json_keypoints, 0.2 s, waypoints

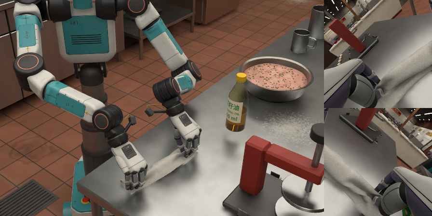R 637 155 16, 1 1 -100, 80 60 1, 0, tips 17 44 119, 21 60 122, 4 58 122, -12 54 119, -28 56 107. L 511 324 17, 2 1 -100, -80 -60 -2, 0, tips 16 -44 119, 21 -59 122, 4 -56 122, -12 -52 120, -27 -55 107. Camera 1591 122 914, -83 10 -55, 11 99 1
{"right": {"points": [635.4, 154.3, 136.0, 628.9, 148.9, 15.9, 644.8, 161.0, 16.2], "thumb": [16.5, 44.1, 119.4], "index": [20.9, 59.5, 122.2], "middle": [4.1, 57.6, 121.8], "ring": [-12.2, 53.6, 119.2], "little": [-28.0, 55.7, 107.3]}, "left": {"points": [508.9, 323.0, 136.6, 503.0, 318.2, 16.4, 519.0, 330.2, 16.8], "thumb": [16.4, -43.9, 118.7], "index": [20.6, -58.6, 121.8], "middle": [4.3, -55.7, 122.1], "ring": [-12.4, -52.4, 119.6], "little": [-27.5, -54.8, 107.1]}}

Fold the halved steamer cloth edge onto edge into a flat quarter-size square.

{"right": {"points": [629.3, 148.9, 150.3, 626.4, 147.3, 29.9, 642.3, 159.4, 31.0], "thumb": [17.4, 53.4, 114.8], "index": [20.4, 49.5, 119.0], "middle": [4.3, 54.0, 120.4], "ring": [-12.3, 54.5, 119.2], "little": [-28.0, 55.7, 107.5]}, "left": {"points": [502.6, 317.6, 149.8, 499.7, 315.9, 29.5, 515.6, 328.0, 30.6], "thumb": [17.4, -53.1, 114.8], "index": [20.8, -49.4, 118.9], "middle": [3.8, -52.5, 120.6], "little": [-27.1, -54.6, 107.5]}}
